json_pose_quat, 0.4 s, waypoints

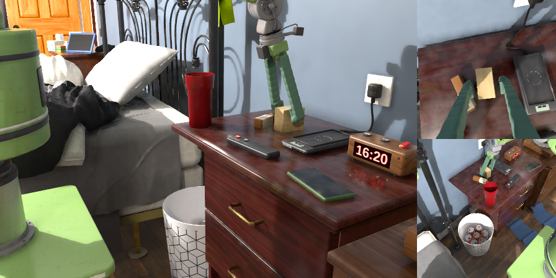R 866 -155 788, 30 -1 -95, -5 -100 0, 73. Camera 117 -1016 1067, 46 83 -31, 87 -48 -1
{"arm": {"position": [0.866, -0.155, 0.788], "rotation": [0.004, 0.988, -0.023, 0.153], "gripper": 0.073}}

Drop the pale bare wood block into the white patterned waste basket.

{"arm": {"position": [0.873, -0.155, 0.780], "rotation": [0.004, 0.987, -0.024, 0.156]}}
